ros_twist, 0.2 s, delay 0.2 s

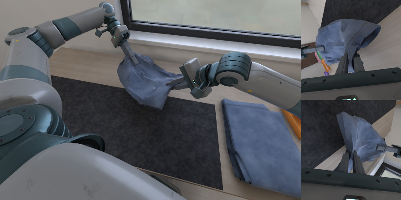R 500 173 157, 16 67 -72, 16 70 69, 12. L 554 406 154, -17 -67 -72, 17 70 -69, 16. Base. Head 32 52. Camera 120 43 553, 53 32 -79, 52 -85 0

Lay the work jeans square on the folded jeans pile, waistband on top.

right_twist: {linear: {x: -0.001, y: 0.003, z: 0.000}, angular: {x: 0.00, y: 0.00, z: 0.00}}
right_gripper: {position: 0.006}
left_twist: {linear: {x: -0.001, y: 0.003, z: -0.001}, angular: {x: 0.00, y: 0.00, z: 0.00}}
left_gripper: {position: 0.008}
cmd_vel: {linear: {x: -0.003, y: 0.000}, angular: {z: -0.61}}
head: {pan: 0.00, tilt: 0.00}
